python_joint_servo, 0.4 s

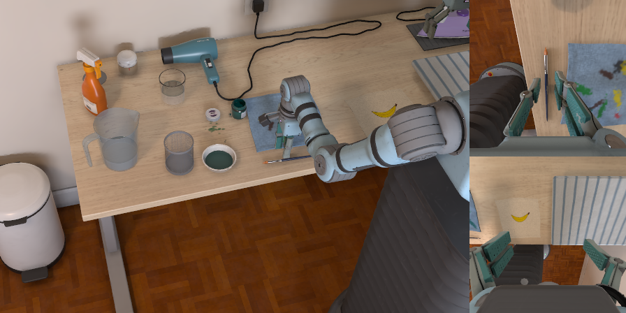R joints 70 0 45 0 -115 0, 552 -212 278, 0 0 -100, 0 -100 0, 120. L joints 26 13 75 11 -101 -98, 432 299 54, 1 1 -100, 100 -8 1, 26. Torso joints 369. Camera -664 817 1415, 62 -21 -76, -28 -96 4
right.servo_j([1.219, 0.001, 0.791, 0.001, -2.011, 0.001])
right.gripper.move(0.120)
left.servo_j([0.454, 0.222, 1.316, 0.190, -1.764, -1.708])
left.gripper.move(0.026)
torso.move(0.369)

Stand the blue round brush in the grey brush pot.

right.servo_j([1.217, 0.000, 0.796, 0.000, -2.014, 0.000])
left.servo_j([0.448, 0.218, 1.228, 0.199, -1.684, -1.710])
